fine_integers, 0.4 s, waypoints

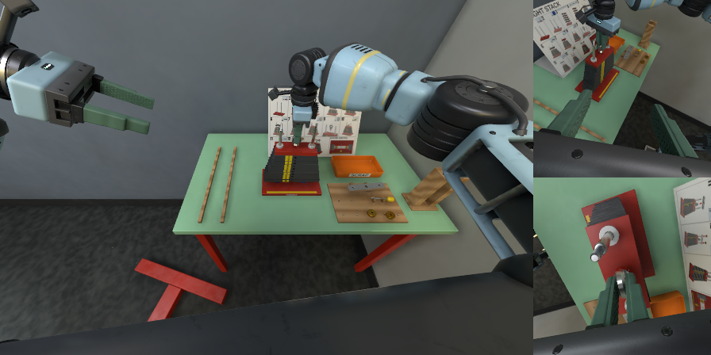R 645 -167 233, 0 0 -100, 98 -20 0, 10. L 482 166 432, 17 -83 -54, -98 -20 0, 74. Base. Head -7 49. Camera 173 -10 588, 66 -8 -75, -12 -99 0
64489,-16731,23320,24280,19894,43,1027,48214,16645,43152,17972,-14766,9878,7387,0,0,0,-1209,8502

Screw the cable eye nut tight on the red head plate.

64398,-16672,23263,24450,19704,31,3627,48166,16638,43164,17908,-14600,9966,7387,-12,-36,-4,-1205,8501
